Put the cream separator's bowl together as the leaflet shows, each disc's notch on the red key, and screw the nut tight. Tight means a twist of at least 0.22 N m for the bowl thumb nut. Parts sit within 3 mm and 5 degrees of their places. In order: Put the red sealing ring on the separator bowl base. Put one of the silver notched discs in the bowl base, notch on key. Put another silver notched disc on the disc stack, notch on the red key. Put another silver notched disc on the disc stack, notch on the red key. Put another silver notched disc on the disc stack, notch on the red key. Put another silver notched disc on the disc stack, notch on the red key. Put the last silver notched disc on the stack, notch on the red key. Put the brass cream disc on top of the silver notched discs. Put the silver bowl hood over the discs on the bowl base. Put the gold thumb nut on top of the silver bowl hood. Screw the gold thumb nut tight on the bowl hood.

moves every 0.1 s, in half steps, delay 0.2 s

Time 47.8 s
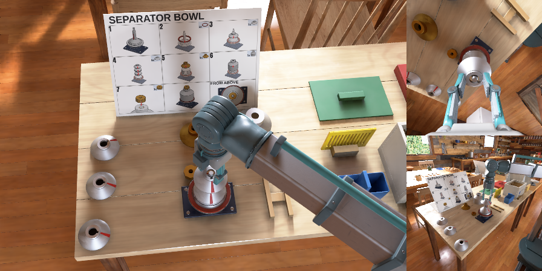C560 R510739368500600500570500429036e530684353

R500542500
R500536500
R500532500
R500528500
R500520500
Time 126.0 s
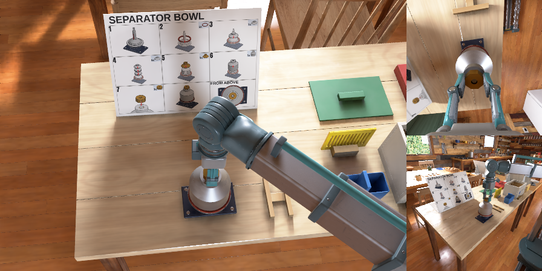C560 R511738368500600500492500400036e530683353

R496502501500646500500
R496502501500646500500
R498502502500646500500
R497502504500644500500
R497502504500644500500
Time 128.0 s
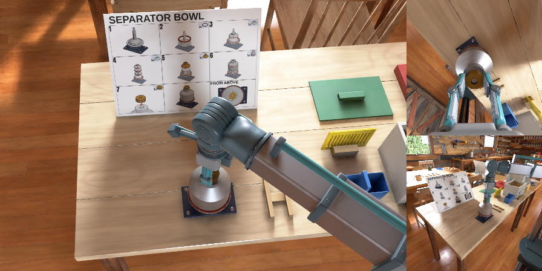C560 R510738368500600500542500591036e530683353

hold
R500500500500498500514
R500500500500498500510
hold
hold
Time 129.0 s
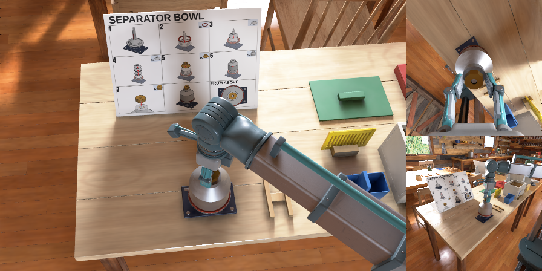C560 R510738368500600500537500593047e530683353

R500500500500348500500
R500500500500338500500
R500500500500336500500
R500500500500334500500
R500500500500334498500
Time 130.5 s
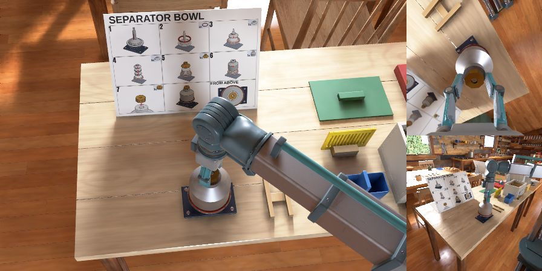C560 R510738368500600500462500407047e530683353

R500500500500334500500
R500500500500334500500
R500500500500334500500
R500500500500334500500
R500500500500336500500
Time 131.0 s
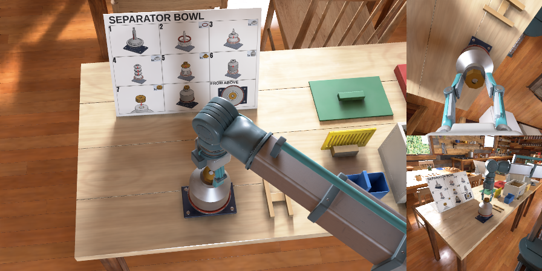C560 R510738368500600500566500425047e530683353

R500500500500348498500
R500500500500366498500
R500500500500406500500
R500502500500446500500
hold
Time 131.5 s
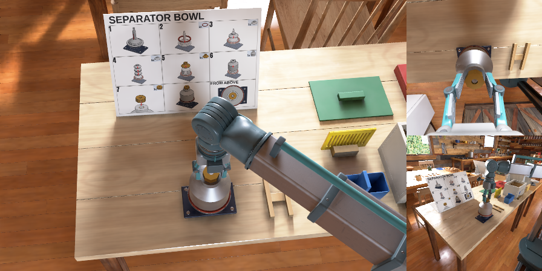C560 R510738368500600500597500523047e530683353

hold
hold
hold
R500500500500500500460
R500500500500500500460
R500500500500500500460
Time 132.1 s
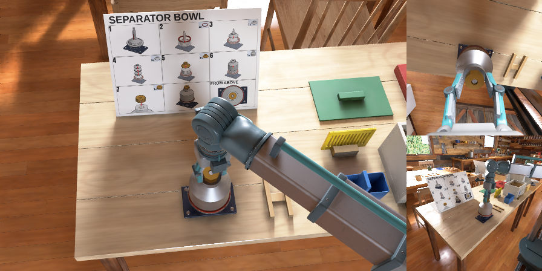C560 R510738368500600500594500533047e530683353

R500500500500500500461
hold
hold
R498500500500502500500
R498500500500524500500
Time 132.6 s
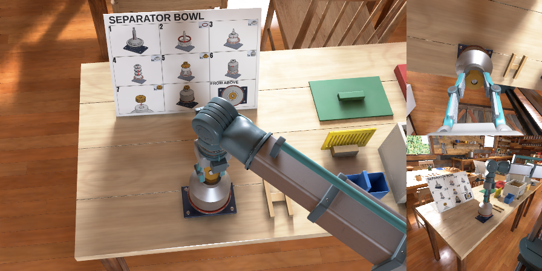C560 R510738368500600500594500533037e530683353

R498500500500550500500
R498500500500586500500
R498500500500614500500
R498500500500632502500
R498500500500640502500
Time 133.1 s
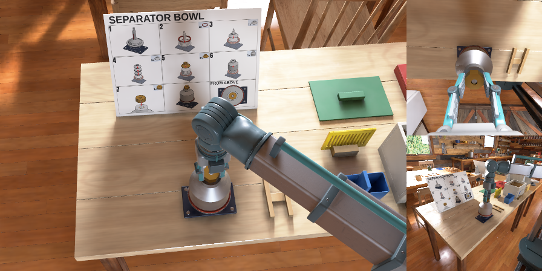C560 R510738368500600500599499513036e530683353

R498500500500644500500
R498500500500646500500
R496500499502646500500
R496500499502646500500
R496500499502646500500
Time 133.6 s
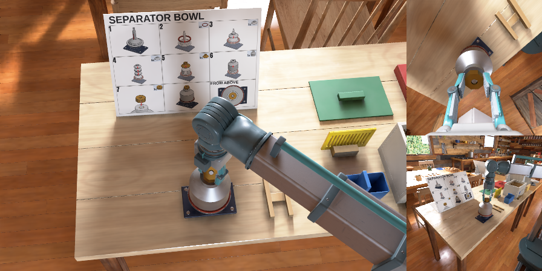C560 R511739368501600500571500430036e530683353

R496500501502646500500
R496500501502646500500
R496500501502646500500
R496500501502646500500
R496500501502644500500
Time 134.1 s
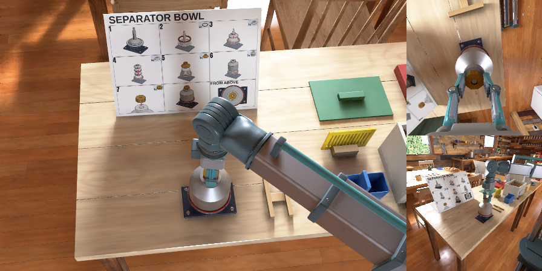C560 R511739368500600500482500402036e530683353

R495500503502644500500
R495500503502646500500
R497500504502646500500
R497500504502646498500
R497500504502646498500
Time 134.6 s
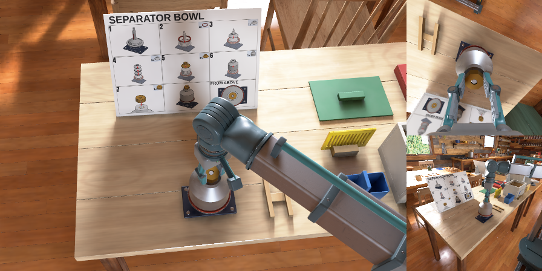C560 R511739368500600499409500458036e531683353

R497500504502646498500
R497500504500646498500
R497500504500646498500
R499500504500646498500
R500500502500646498500
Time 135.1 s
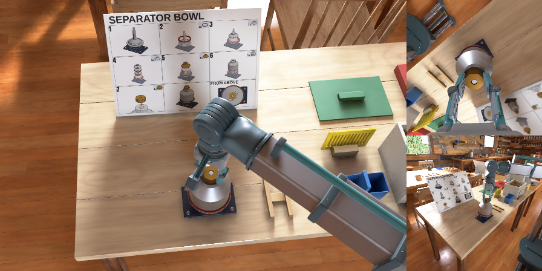C560 R510739368500600500414500551036e531683353

R500500502500646498500
R500500502500644498500
R500500502500628498500
R500500502500608500500
R500500502500574500500
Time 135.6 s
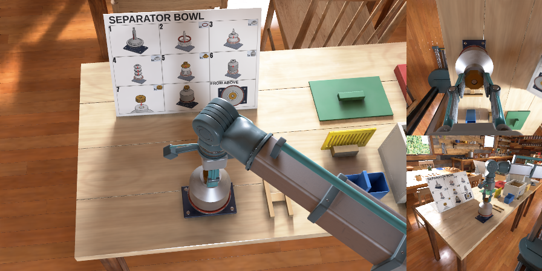C560 R510739368500600500494500600036e530683353

hold
R500500500500518500500
hold
hold
hold
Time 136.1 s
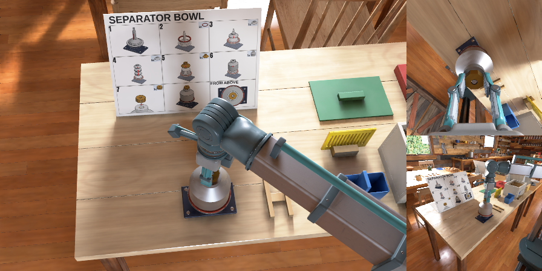C560 R510739368500600500543500591036e530684353

R500500500500500500515
R500500500500500500510
hold
hold
R500500500500496500500
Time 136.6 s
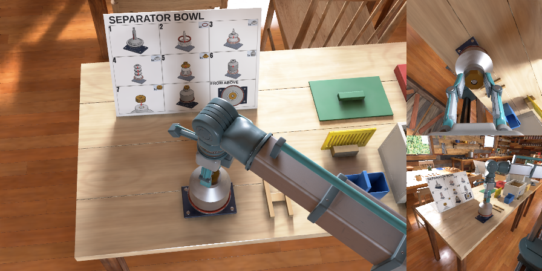C560 R510739368500600500543500590046e530684353

R500500500500472500500
R500500500500442500500
R500500500500404498500
R500500500500376498500
R500500500500356498500
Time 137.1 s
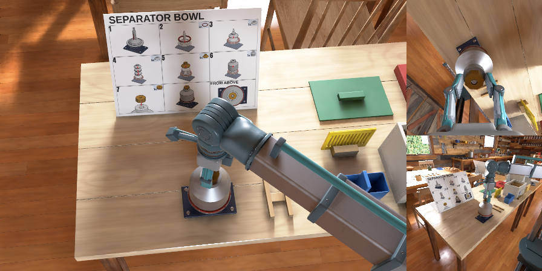C560 R510739368500600500527500596047e530683353

R500500500498348500500
R500500500498344500500
R500500500498344500500
R500500500500344500500
R500500500500344500500
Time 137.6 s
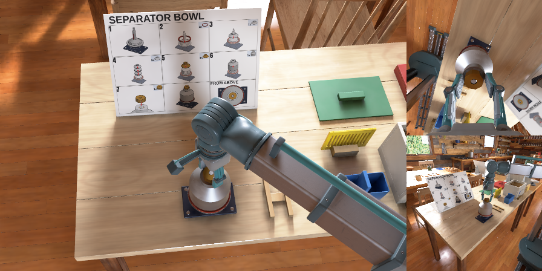C560 R510739368500600500429500571047e530683353

R500500500500344500500
R500500500500344500500
R500500500500344500500
R500500500500342500500
R500500500500342500500
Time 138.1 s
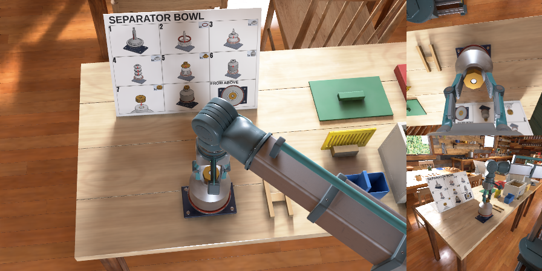C560 R510739368500600500401500484047e530683353

R500500500500342500500
R500500500500344500500
R500500500500346500500
R500500500500356500500
R500500500500374500500
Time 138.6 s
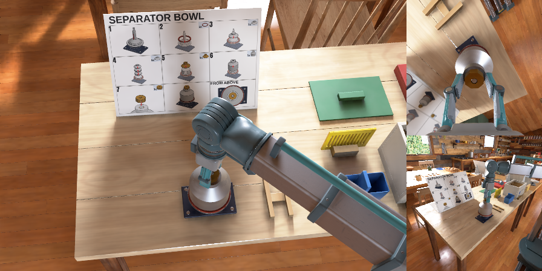C560 R510739368500600500465500406047e530683353

R500500500500410500500
hold
hold
hold
hold
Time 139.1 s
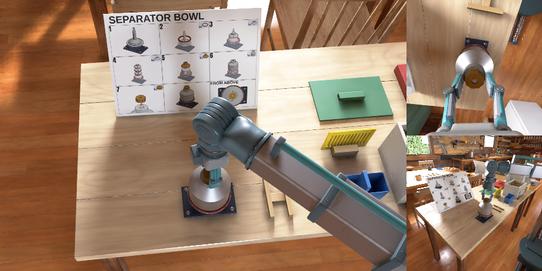C560 R510739368500600500532500405047e530683353

hold
R500500500500500500460
R500500500500500500460
R500500500500500500460
R500500500500500500460
R500500502500500500490
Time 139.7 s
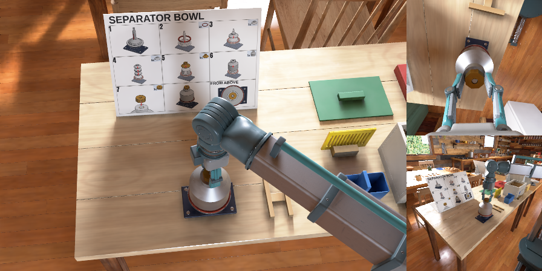C560 R510739368500600500533500406039e530683353

R500500502500500500490
R500500502500502500490
R500500502500524500500
R500500502500550500500
R500500502500586500500
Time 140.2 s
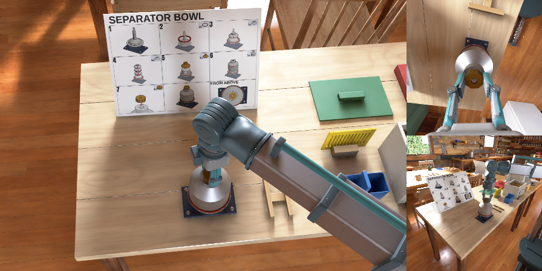C560 R510739368500600500533500405036e530683353

R500500502500612500500
R500500502500630500500
R500500502500640500500
R500500502500642500500
R500500500500644500500
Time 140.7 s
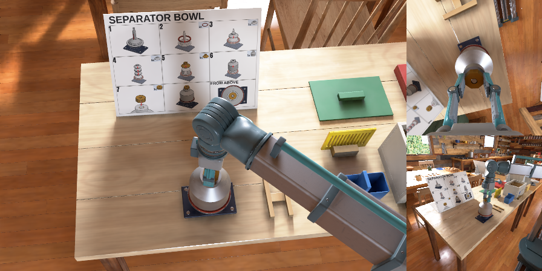C560 R510739368500600500471500404036e530683353

R500500500500642500500
R500500500500642500500
R498500500500642500500
R498500500500644500500
R498500500500644500500
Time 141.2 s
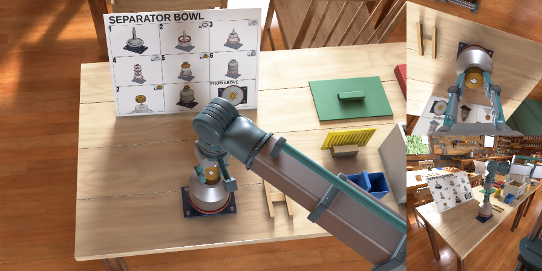C560 R510739368500600500405500468036e531684353

R498500500500644500500
R498500500500644500500
R498500500500642500500
R498500500500632500500
R498500500500620500500
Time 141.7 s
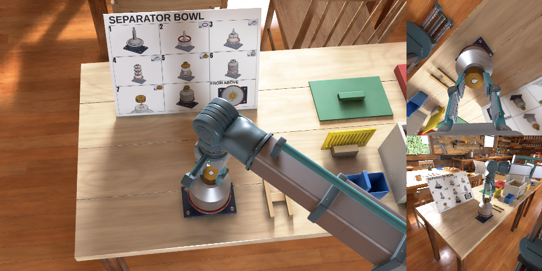C560 R511739368500600500420500560036e531684353

R496500501500600500500
R496500501500584500500
R496500501500566500500
R496500501500550500500
R496500501500532500500
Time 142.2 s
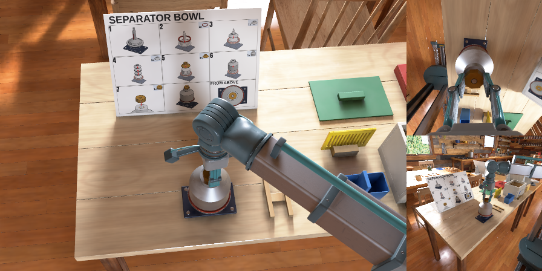C560 R511739368500600500480500598036e530684353

hold
hold
hold
hold
R500500500500500500500
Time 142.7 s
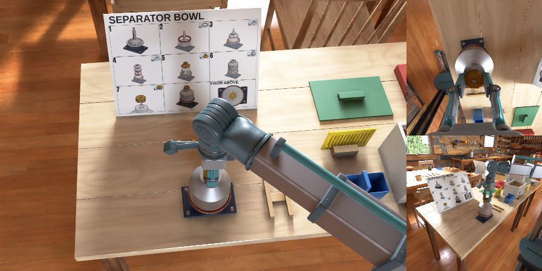C560 R511739368501600500497500600036e530684353

hold
hold
hold
R500500500500500500534
hold
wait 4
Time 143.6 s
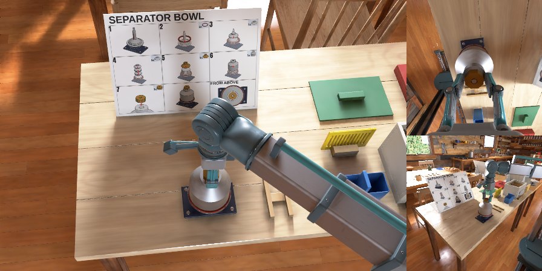C560 R511739368500600500497500600051e530684353

hold
R498488500500502500500
R498472502
R496440501
R498410502
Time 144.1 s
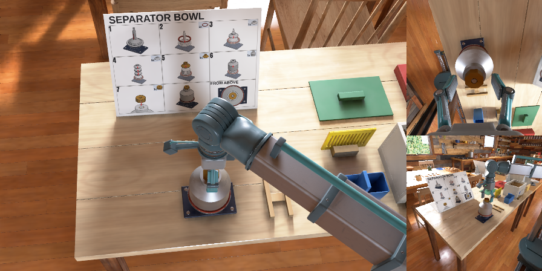C560 R511738368501600500497500600071e530683353

R498392500
R500390500
R500408500
R500432500
R500460500
